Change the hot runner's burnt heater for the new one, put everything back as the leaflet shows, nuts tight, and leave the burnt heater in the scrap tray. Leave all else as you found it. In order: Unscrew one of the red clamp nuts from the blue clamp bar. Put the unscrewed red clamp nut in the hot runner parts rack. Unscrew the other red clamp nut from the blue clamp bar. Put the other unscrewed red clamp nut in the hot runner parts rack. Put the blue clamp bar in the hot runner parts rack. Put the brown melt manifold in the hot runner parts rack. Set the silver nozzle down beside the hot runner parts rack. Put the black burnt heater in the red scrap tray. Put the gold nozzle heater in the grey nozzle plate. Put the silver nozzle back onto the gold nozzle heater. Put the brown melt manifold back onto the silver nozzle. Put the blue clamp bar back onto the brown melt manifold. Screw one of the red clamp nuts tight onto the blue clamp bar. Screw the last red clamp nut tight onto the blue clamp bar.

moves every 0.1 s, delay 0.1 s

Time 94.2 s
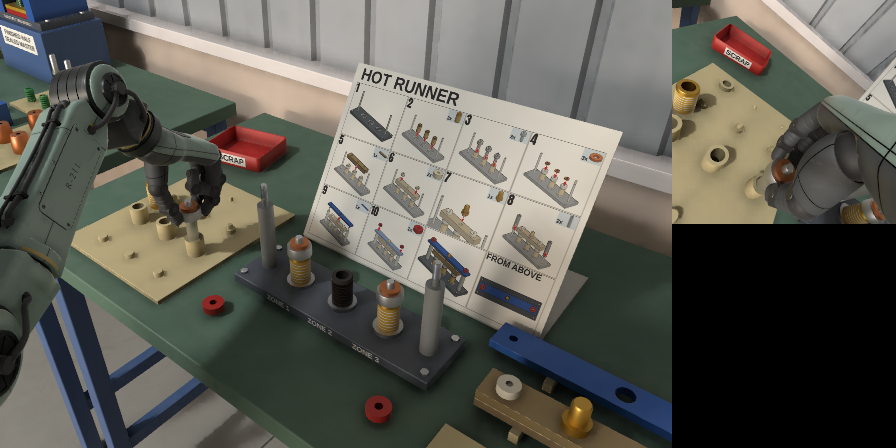C534 R440627454500600500563500577027t520533649i532579650m508579650r487552567e414595346

R500508500
R500505499
hold
hold
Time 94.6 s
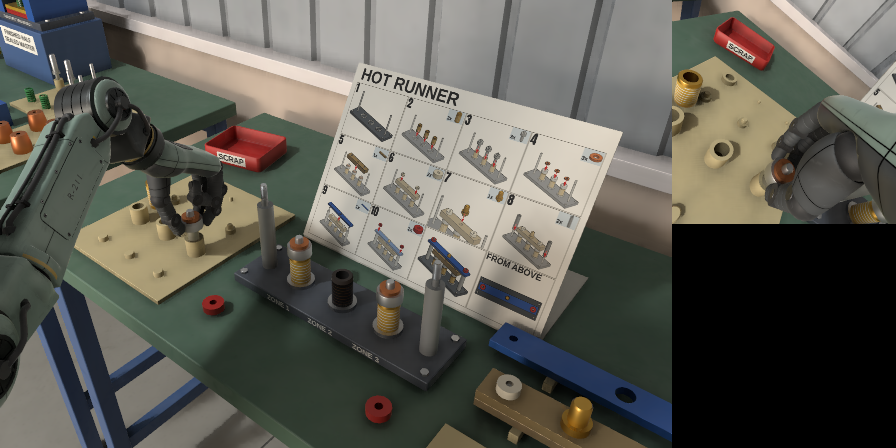C534 R440631454500600500563500577027t520533649i532579650m508579650r487552567e414595345

Rt502522493i498488496m499489495
R500500500t501510498i499494499m500495499
R500500500500501500500t500499500i500501500m501500500
Rm501501500
R499500500i500501500m500501500
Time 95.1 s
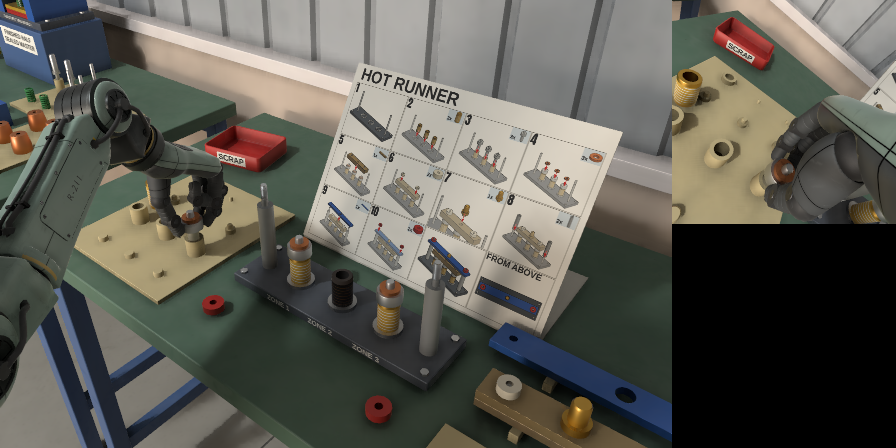C534 R440631454500600501564499577029t520532649i532579650m508579650r487552567e414595345

R499499500500499500500t500500499i500501500m500501500
R500496500t500499500i500502500m500502500
R500491500t500495500i499505500m500506500r500499502
R501482499t500492500i499508499m500508499r500498506
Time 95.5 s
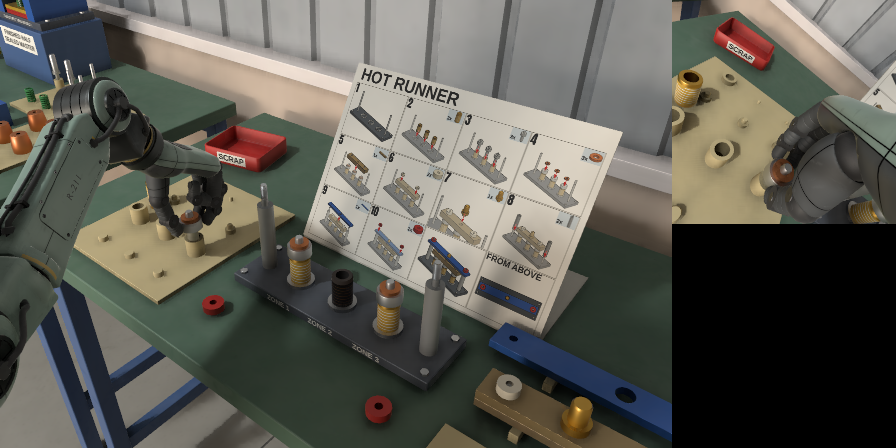C534 R440631454500600501563499577033t520530648i532582650m508581650r487552567e414595345

R502474498t500491500i499509500m500509500r500499506
R509467495t500491500i500510500m500509500r500499507
R516462490t500491500i500509500m500509500r500499506
R523461487t500493500r500498505
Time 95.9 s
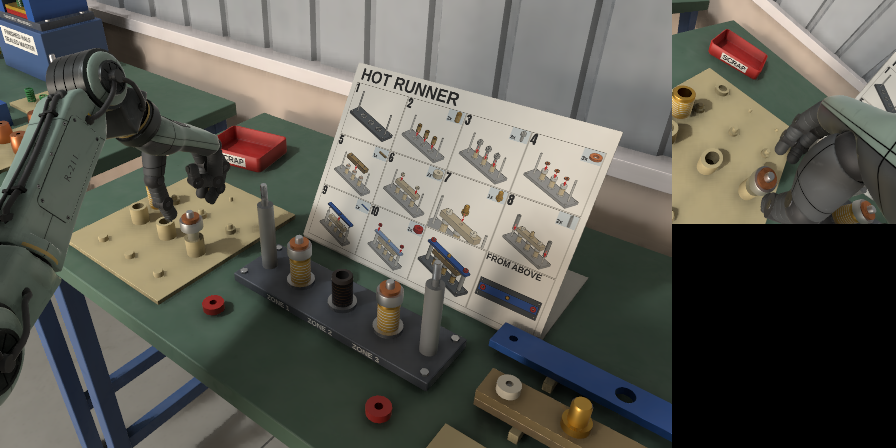C534 R441620453500600501563499577053t519520649i531593650m509592650r487550575e414595347

R529464485
R535472482
R539480478499500500500
R541488476
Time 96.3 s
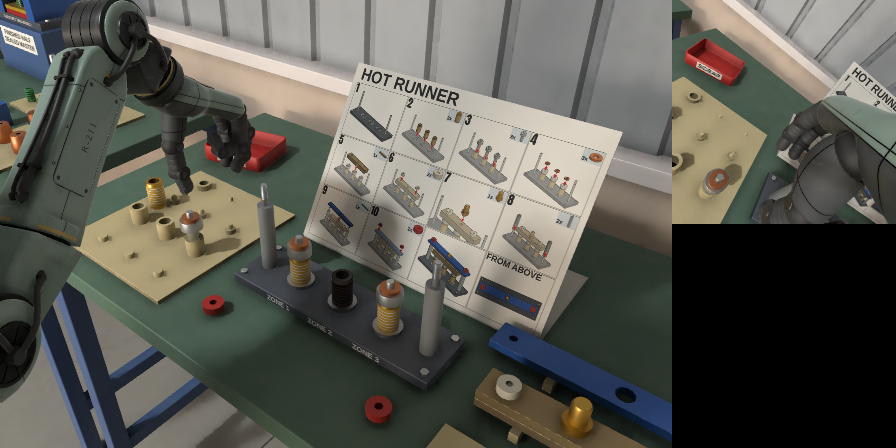C534 R454604446500600501563499578066t519514649i531598650m509598650r487548579e416595351

R543494477
R544501477
R543506477
R542513478
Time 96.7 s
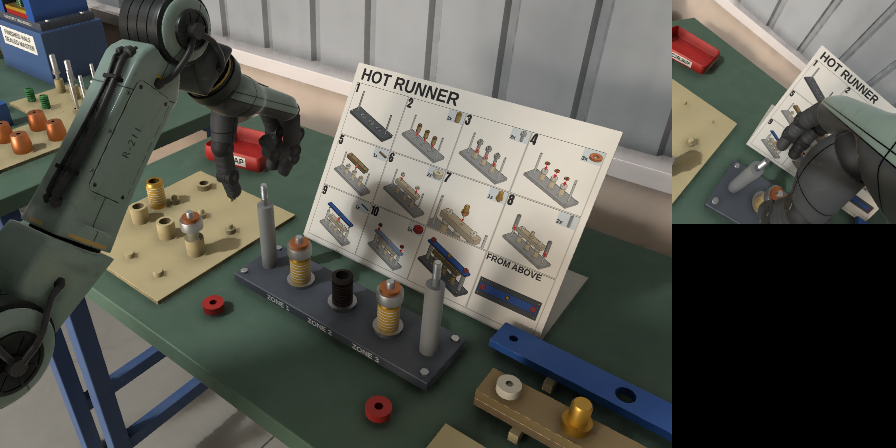C534 R472601435499600501563500578066t519514649i531598650m509598650r487548579e419595351

R540520479
R534528480
R528533483
R522533486
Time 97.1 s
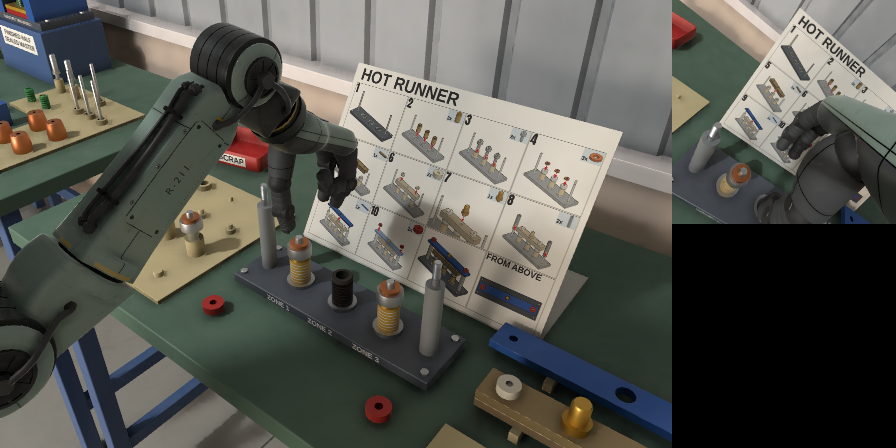C534 R490610425499600500563500578066t519514649i531598650m509598650r487548579e420595348

R517530490
R511526494
R507521496
R503515498
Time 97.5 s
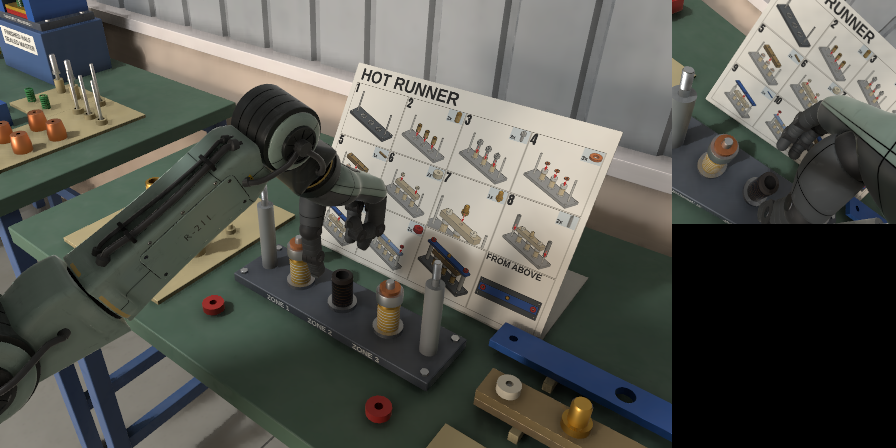C534 R498623420499600500563500578066t519513649i531598650m509598650r487548579e418595345

R501509499
R500504500
hold
hold
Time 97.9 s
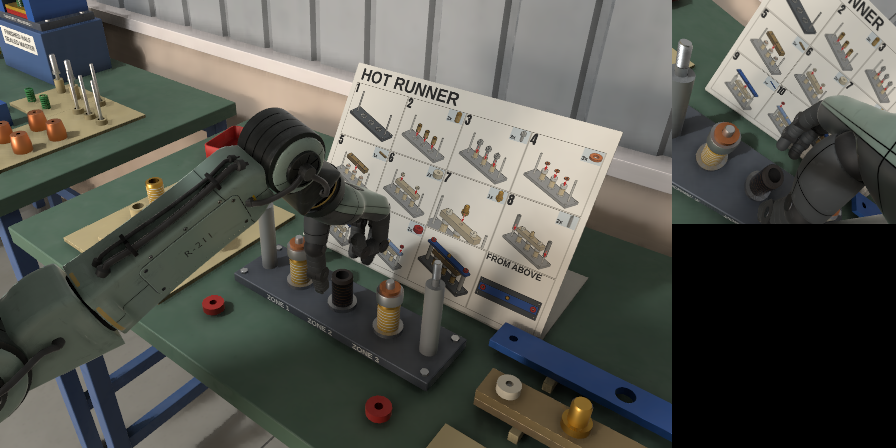C534 R499628420500600500563500577066t519513649i531598650m509598650r487548579e417595345

R500504501t500504500i500498500m500498500
R499509501t500507500i500495500m500495500
R499511501t500510500i500491500m500492500
R499509501t500511500i500490500m500490500
